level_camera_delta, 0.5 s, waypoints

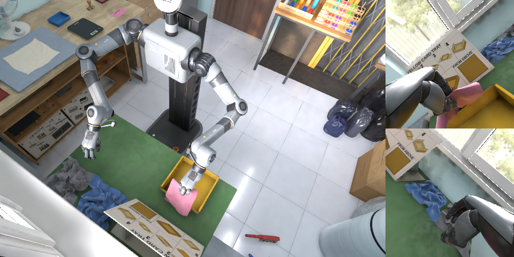R -419 1150 551, -5 99 -16, -28 -17 -95, 32, tips 17 22 124, 26 71 125, 6 71 125, -13 41 67. L 42 1133 360, -16 95 -25, 54 30 79, 0, tips 17 -33 124, 24 -49 124, 6 -49 124, -14 -43 57. Base. Camera 1274, 7 84 53, 100 -8 0

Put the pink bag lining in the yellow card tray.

R500500500500500500501t500500500i500500500r500500500 L546541574488500508500t502479493i499511495m500510495r500500500 B500500500
